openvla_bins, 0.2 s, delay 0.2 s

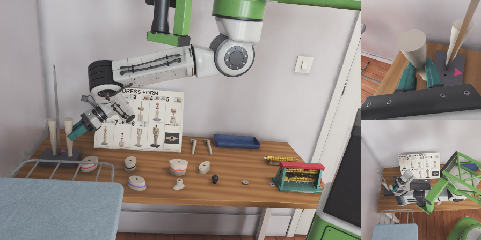R -436 60 1128, -77 61 -21, -51 -38 77, 23. Base. Camera 683, 10 -92 -38

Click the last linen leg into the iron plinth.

118 124 144 128 128 128 0 128 128 128
